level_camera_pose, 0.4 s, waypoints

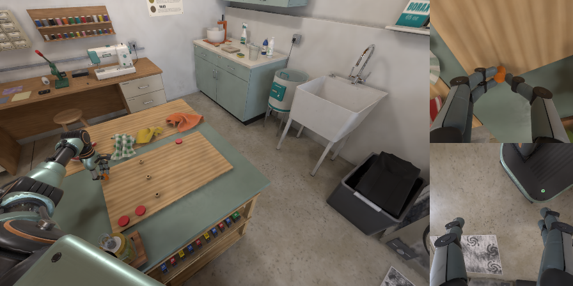R 280 948 -193, -2 98 -18, -50 15 85, 126, tips 0 -75 146, 12 74 147, -12 74 147. L -538 677 485, 0 100 0, 14 0 -99, 11, tips 0 14 144, 12 -15 146, -12 -14 146. Base. Camera 1588, 0 69 72, 100 0 0
R570737202498598482450515585126t500500500i500500500m500500500 L365669371500600500514500401011t500500500i500500500m500500500 B500500500

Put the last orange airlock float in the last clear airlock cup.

L378651370500600500513500401000t500492497i500507498m500508497
